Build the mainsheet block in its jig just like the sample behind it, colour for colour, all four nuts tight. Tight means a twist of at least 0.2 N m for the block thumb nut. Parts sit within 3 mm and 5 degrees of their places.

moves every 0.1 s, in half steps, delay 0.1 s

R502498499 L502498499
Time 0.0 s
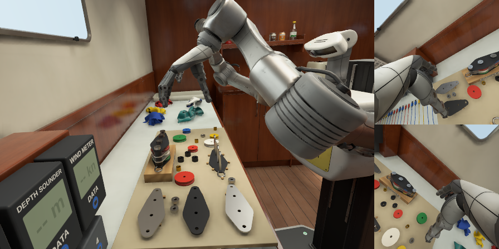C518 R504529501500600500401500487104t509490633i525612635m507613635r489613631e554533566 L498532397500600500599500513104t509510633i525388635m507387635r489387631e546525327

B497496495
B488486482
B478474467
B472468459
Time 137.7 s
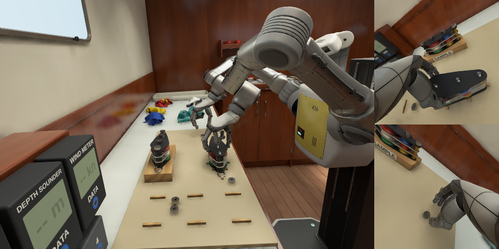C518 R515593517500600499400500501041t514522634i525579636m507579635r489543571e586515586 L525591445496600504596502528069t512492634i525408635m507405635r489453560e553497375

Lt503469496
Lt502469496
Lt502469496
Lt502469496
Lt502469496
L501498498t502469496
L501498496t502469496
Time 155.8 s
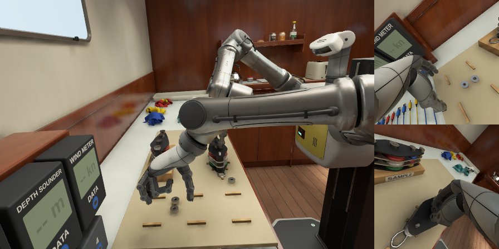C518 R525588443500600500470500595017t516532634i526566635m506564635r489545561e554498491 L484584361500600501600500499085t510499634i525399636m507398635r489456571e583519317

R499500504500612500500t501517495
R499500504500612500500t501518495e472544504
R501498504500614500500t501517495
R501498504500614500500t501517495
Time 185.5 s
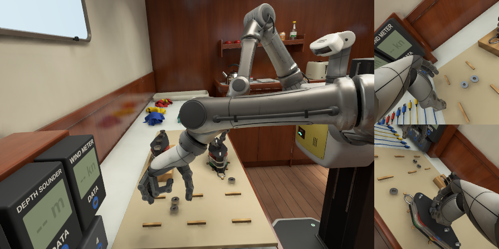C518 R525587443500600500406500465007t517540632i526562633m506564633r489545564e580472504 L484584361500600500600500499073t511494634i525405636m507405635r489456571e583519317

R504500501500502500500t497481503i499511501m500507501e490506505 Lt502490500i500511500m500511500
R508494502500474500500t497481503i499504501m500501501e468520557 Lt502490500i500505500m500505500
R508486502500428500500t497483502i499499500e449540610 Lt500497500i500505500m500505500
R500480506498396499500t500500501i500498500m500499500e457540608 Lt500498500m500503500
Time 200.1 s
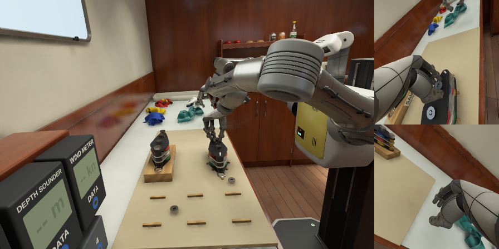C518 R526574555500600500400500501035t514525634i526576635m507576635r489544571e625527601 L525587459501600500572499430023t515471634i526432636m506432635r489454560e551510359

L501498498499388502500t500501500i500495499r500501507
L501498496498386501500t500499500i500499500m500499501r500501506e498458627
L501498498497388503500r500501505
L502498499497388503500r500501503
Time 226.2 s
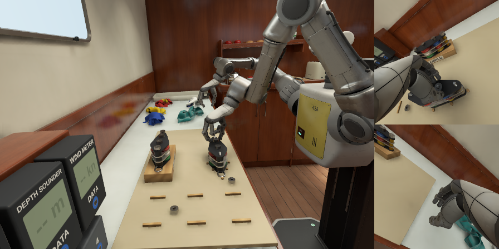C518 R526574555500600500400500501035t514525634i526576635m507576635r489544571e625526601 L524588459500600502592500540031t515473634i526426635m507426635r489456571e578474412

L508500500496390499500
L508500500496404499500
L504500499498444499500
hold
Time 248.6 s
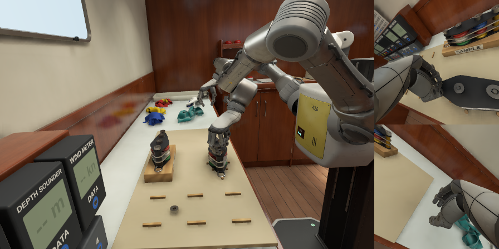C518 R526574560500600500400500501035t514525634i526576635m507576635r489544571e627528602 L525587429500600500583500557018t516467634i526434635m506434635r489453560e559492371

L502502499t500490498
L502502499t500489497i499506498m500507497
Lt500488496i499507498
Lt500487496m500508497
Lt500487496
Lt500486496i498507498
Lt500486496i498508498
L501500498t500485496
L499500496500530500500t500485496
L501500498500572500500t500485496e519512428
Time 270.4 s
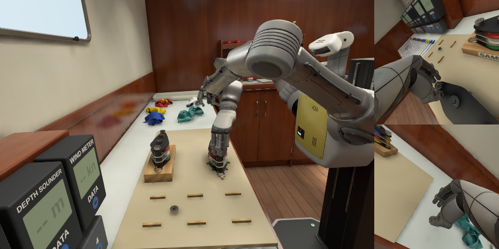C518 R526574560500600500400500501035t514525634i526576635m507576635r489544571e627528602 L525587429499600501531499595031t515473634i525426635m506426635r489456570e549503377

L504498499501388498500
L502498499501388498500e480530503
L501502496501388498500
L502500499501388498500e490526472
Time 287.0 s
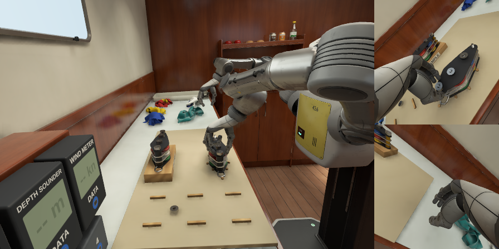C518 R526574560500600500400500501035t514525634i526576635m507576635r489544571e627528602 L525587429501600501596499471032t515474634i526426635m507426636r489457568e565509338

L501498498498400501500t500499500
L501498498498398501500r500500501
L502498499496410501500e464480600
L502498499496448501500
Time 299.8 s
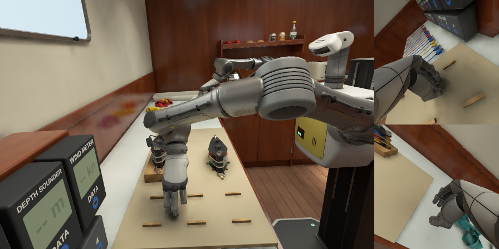C518 R526574560500600500400500501035t514525634i526576635m507576635r489544571e627528602 L484604377500600500501500600018t516465634i526432635m507431635r489457569e548520354

L533462570500516500500t501491498m499506498r500500497e502468528
L540470589500522500500t501490498r500499497e499468537
L543476594500524500500t501489497i498506498m500507498r500499497
L545478593500526500500t501488496r500499497
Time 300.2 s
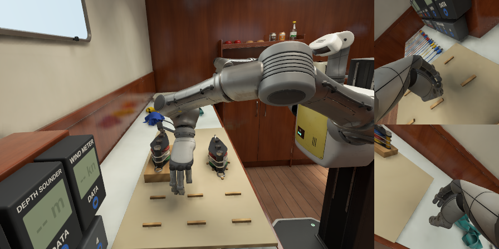C518 R526574560500600500400500501035t514525634i526576635m507576635r489544571e627528602 L490596390499600500512500599017t516466634i526433635m506432635r489457565e549513359

L545478593501530498500t501486496i499507498m500507497r500499497
L544478592501532498500t501486496i499506498
L544478592501532498500t501486496r500499498
L544478592502532501500t501486496r500498499e499476554
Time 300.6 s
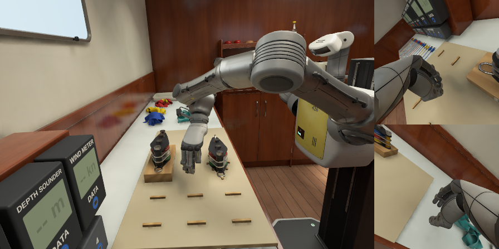C518 R526574560500600500400500501035t514525634i526576635m507576635r489544571e627528602 L499591411500600499533501594017t516466634i526433635m507432635r489455561e548508367

L545480593502532501500t501486496
L545478593501532498500t501486496
L544478592501532498500t501486496
L544478592502532499500t501486496
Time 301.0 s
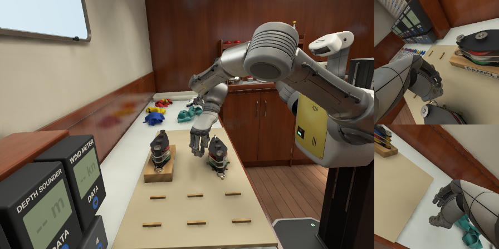C518 R526574560500600500400500501035t514525634i526576635m507576635r489544571e627528602 L508587431499600499555501584017t516465634i526433635m507432635r489453560e548503378

L545478593502530501500t501486496
L545478593502528501500t501486496
L544478592500526500500t501486496
L544480592500524500500t501486496e509488569
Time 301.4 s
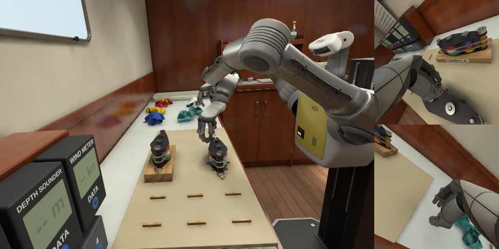C518 R526574560500600500400500501035t514525634i526576635m507576635r489544571e627528602 L517582452499600500572501569017t516465634i526433635m507432635r489453560e549500391

L541486585502520499500t501486496e509492567
L530506559502514499500t501486496
L515524527502508501500t500486496
L506522508t500486496
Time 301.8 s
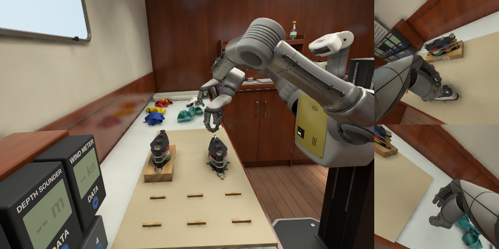C518 R526574560500600500400500501035t514525634i526576635m507576635r489544571e627528602 L525581470500600499582501558017t516465634i526433635m507432635r489453560e551498405

Lt500486496
Lt500486496
Lt500486496
Lt500486496
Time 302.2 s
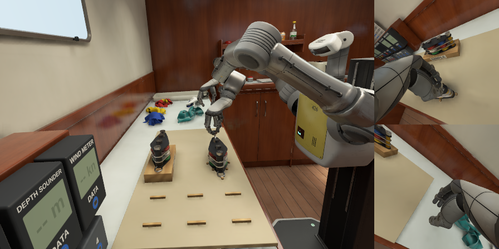C518 R526574560500600500400500501035t514525634i526576635m507576635r489544571e627528602 L526584471500600500582500557017t516466634i526433635m507432635r489453560e550499406

Lt500486496
Lt500486496
L501498496t500486496
Lt500487496
Lt500487496
Lt500486496
Lt500486496
L502500499t500486496
L504502499t500487496
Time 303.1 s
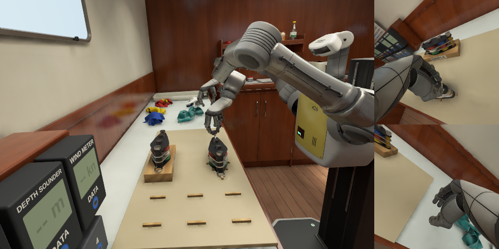C518 R526574560500600500400500501035t514525634i526576635m507576635r489544571e627528602 L525584471500600500582500557017t516466634i526433635m507432635r489453560e550499406

L504504499t500487496
L504506499t500487496
L502510499t500486496
L502510499t500486496
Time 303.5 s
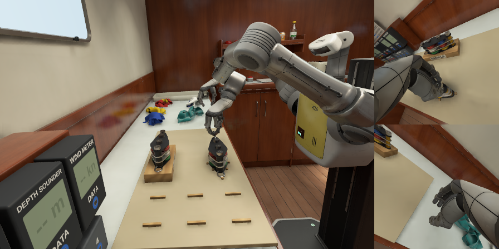C518 R526574560500600500400500501035t514525634i526576635m507576635r489544571e627528602 L526585471500600500582500557017t516466634i526433635m507432635r489453560e549500407

L502508499t499487496i499506498
L501506498t499488496
L501504498t499488496m500506498
L501504496t499487496
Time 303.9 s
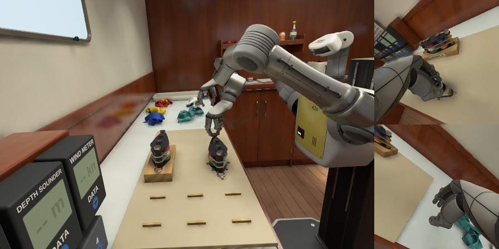C518 R526574560500600500400500501035t514525634i526576635m507576635r489544571e627528602 L526587471500600500582500557016t516465634i526433635m506433635r489453560e549501407

L503502497t499486496
Lt500485496m500505498
Lt500485496
Lt499485496
Lt499485495
L501500498t500484495m500506498
L499500496t500484495
L497500495500514500500t500484495
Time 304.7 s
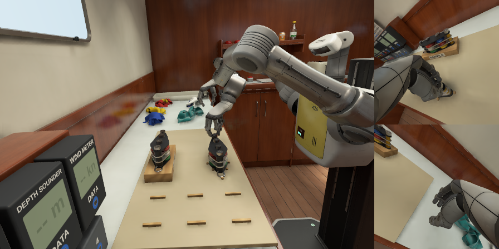C518 R526574560500600500400500501035t514525634i526576635m507576635r489544571e627528602 L526588471500600500582500557017t516466634i526434635m507433635r489453560e549501407

L497500495500554500500t499484495
L499500496500594500500t500484495
L499500496500610500500t500484495e491510395
L499500496502612501500t500483495
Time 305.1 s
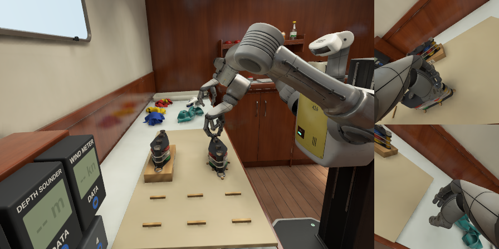C518 R526574560500600500400500501035t514525634i526576635m507576635r489544571e627528602 L526588471500600500599500513017t516466634i525434635m507433635r489453560e548501398

L499500498502614499500t500483495
L499500498502612499500t499483495e486558387
L499500498502604501500t499483495
L499500498502594501500t499484495
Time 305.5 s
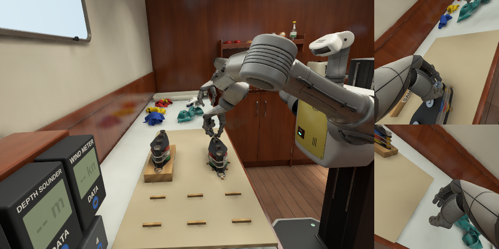C518 R526574559500600500400500501035t514525634i526576635m507576635r489544571e627528602 L526588471500600499577499437017t516466634i526434635m507434635r489453560e546509374

L499500498504564501500t499484495
Lt499484495
L498500499502506499500t499484495
Lt499483495
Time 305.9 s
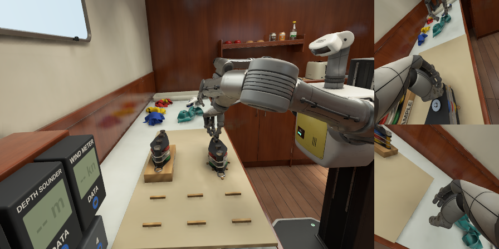C518 R526574560500600500400500501035t514525634i526576635m507576635r489544571e627528602 L526588471499600500549500413017t516466634i526434635m507433635r489453560e543520364

Lt499484495
Lt499486496i499505499m500504499
L500498500t500494499i500502500m500502500
L500496500t500501500i500500499m500499500
L501496498i500499500
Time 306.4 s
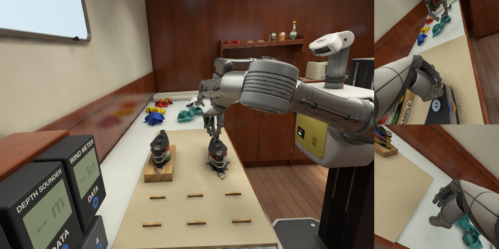C518 R526574560500600500400500501035t514525634i526576635m507576635r489544571e627528602 L526588471500600500549500413017t516467634i526433635m507433635r489453560e543521364

L501496498500498500500
L502496499500470500500t500500499i500499500m500499500
L502498499500432500500t500501500i500498500m500497500
L502498499499408502500t499504500i500495500m500495500r500501502
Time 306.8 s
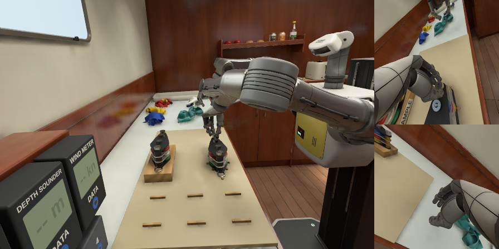C518 R526574559500600500400500501035t514525634i526576635m507576635r489544571e627528602 L525587471501600500556500417021t515469634i526432635m507432635r489453560e544518365

L502496499499394502500t499504500i500494500m500495500r500502505
L501496498499390502500i500496500r500501506e517440618
L501496498498388501500t500501500i500499500r500501506
L501498498498388501500r500501505
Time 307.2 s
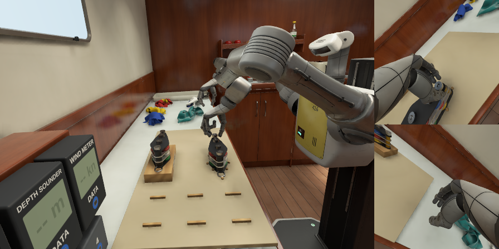C518 R526574560500600500400500501035t514525634i526576635m507576635r489544571e627528602 L525587471501600501597499477030t515473634i526426635m507427635r489455565e547503383

L502498499497386503500r500502504
L502498499496386501500t500499500r500501503e507504611
L503498497496388499500
L503498497498388501500
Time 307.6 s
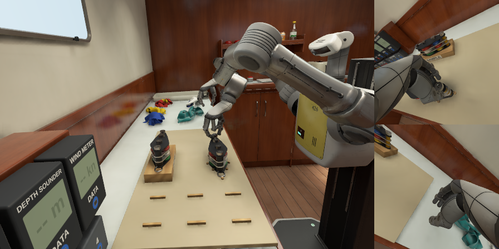C518 R526574560500600500400500501035t514525634i526576635m507576635r489544571e627528602 L525587471500600501582499557030t515473634i526427635m507427635r489457570e549500406

L505500497498388501500e497534568
L504500499498388499500e501528559
L502498499499386498500e499526546
L502498499500386500500e493526529
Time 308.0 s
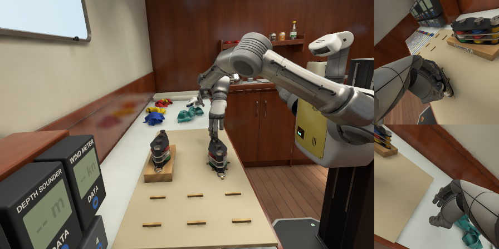C518 R526574560500600500400500501035t514525634i526576635m507576635r489544571e627528602 L526587471500600500514500599030t515472634i526427635m507427635r489456571e549506420

L502498499500388500500
L502500499501388498500e475536484
L501500496502388499500
L501498498502386501500
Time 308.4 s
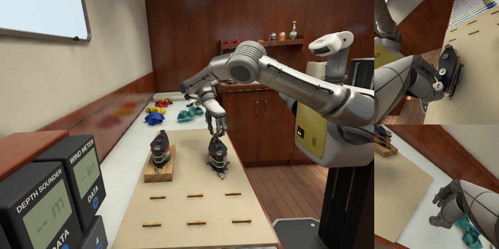C518 R526574560500600500400500501035t514525634i526576635m507576635r489544571e627528602 L526587471500600499436500577030t515472634i526427635m507427635r489456571e546511421

L501498498502386499500
L503498497502386499500
L503498497502386499500
L502498499502386499500
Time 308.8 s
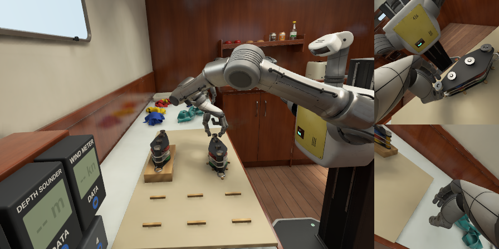C518 R526574560500600500400500501035t514525634i526576635m507576635r489544571e627528602 L526587471499600499400499504030t515472634i526427635m507427635r489456571e542512407

L501496498504388499500
L501496498504388499500e527460410
L502496499504386499500
L502496499504386501500
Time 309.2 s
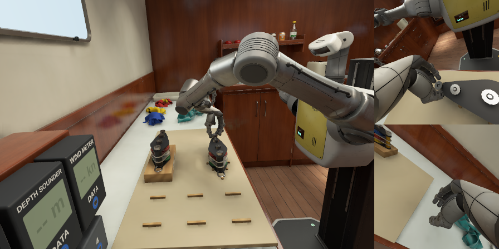C518 R526574560500600500400500501035t514525634i526576635m507576635r489544571e627528602 L525587471500600499430499429030t515472634i526427635m507427635r489456571e545505388

L501496496504386501500
L501496496502386501500
L502498499502388501500
L502498501501388502500
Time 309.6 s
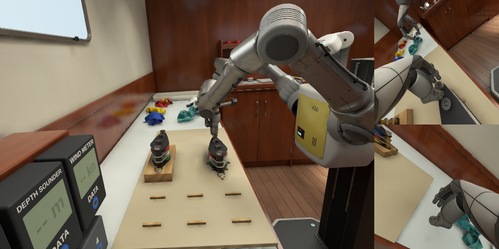C518 R526574559500600500400500501035t514525634i526576635m507576635r489544571e627528602 L525587471501600499506499400030t515472634i526427635m507427635r489456571e557492380

L502498499499388502500
L501496498499388504500e593426630
L499496498499390504500e592446640
L500500492497396503500e594464647
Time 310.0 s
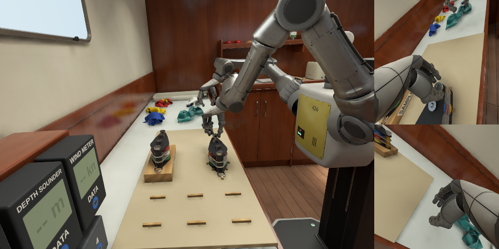C518 R526574560500600500400500501035t514525634i526576635m507576635r489544571e627528602 L525587472502600501577499436030t515472634i526427635m507427635r489456571e574475399

L502500492497410503500e603482654
L502498494497422503500e594500641
L499496498496422505500e545514595
L501500498497406503500e472528538
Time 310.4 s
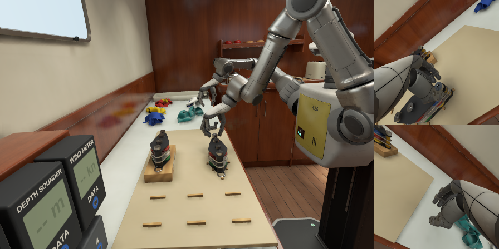C518 R526574560500600500400500501035t514525634i526576635m507576635r489544571e627528602 L525587471501600502600499499030t515472634i526427635m507427635r489456571e593470427

L504504495498392499500e421544508
L506504493499388498500e423552521
L507502496497400497500e434554526
L510500501496444499500
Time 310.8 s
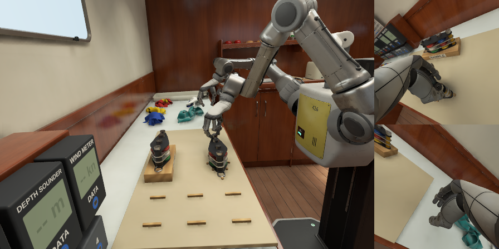C518 R526574559500600500400500501035t514525634i526576635m507576635r489544571e627528602 L524587471499600502574499568031t515473634i526427635m507427635r489456571e583477432

L506500500496482499500
hold
hold
Lt500497500i500501500m500502500
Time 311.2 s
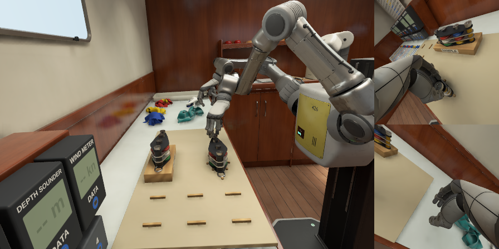C518 R526574560500600500400500501035t514525634i526576635m507576635r489544571e627528602 L525587471500600500555500584030t515472634i526427635m507427635r489456571e579481434

L502500499t501494500i500505500m500505500
L502500499t501491500i500508500m500508500
Lt500498500i500509500m500504500
Lt500501499i500504500m500504500
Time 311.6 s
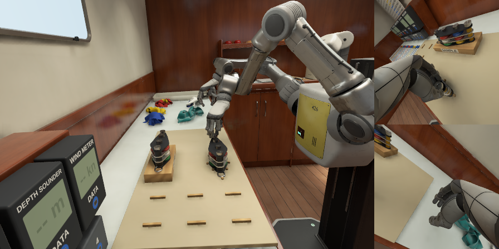C518 R526574560500600500400500501035t514525634i526576635m507576635r489544571e627528602 L525587471500600500555500584022t515469635i526431635m507431635r489456571e579481434

Lt501496499i499500500m500501500
Lt501488497i499501499m500503499r500500498
Lt502484496i499503498m500504498r500500497
Lt502485496i499504498r500500497
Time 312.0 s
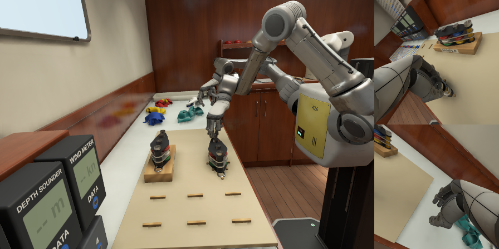C518 R526574560500600500400500501035t514525634i526576635m507576635r489544571e627528602 L525587471500600500555500584019t515468634i525433635m507433635r489456571e578481434

L501498496500506500500t501485496i499506498m500505497r500500497
L499498496500544500500t501484496m500506498r500500497
L499498496502588501500t501483495i499507498m499507497r500500497
L501498496502610501500t501483495r500499497
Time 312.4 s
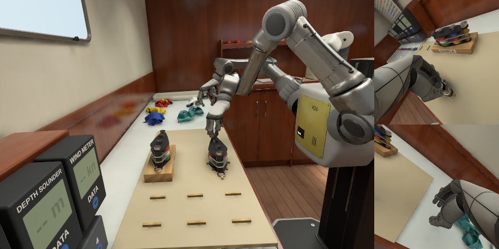C518 R526574560500600500400500501035t514525634i526576635m507576635r489544571e627528602 L525588471500600499565500576017t516467634i525434635m507433635r489456567e579480432

L501498496502612501500t501483495m500506498r500499497
L503498497500614500500t501483495r500499497
L503498497502614501500t501483495r500499497
L502498499502614499500t501483495
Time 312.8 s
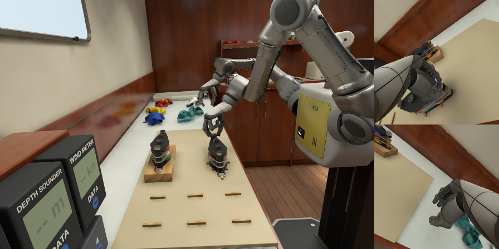C518 R526574560500600500400500501035t514525634i526576635m507576635r489544571e627528602 L525588471500600499600500505017t516467634i525434635m507434635r489455563e576475412

L502498499502614499500t501483495r500499498e442544372
L502498499502614499500t501483495r500499499
L502498499502612499500t501483495
L502498499504614499500t501483495
